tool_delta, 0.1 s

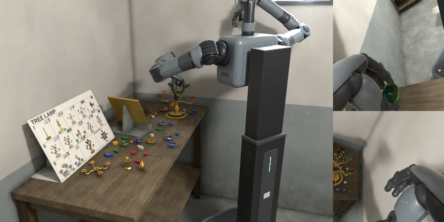R 473 168 2088, -1 100 0, -63 -1 77, 58, tips 17 10 123, 27 84 124, 6 84 124, -13 40 66. L 64 576 1985, -1 100 0, -100 -1 -8, 33, tips 17 -22 123, 26 -72 124, 6 -71 124, -13 -42 57. Base. Camera 810, -1 34 94, 100 2 0

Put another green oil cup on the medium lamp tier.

R500500500500500500499t500501500i500499500m500500500r500500500 L458480480500499500485t502482496i499510498m500508498r500499499 B500500500
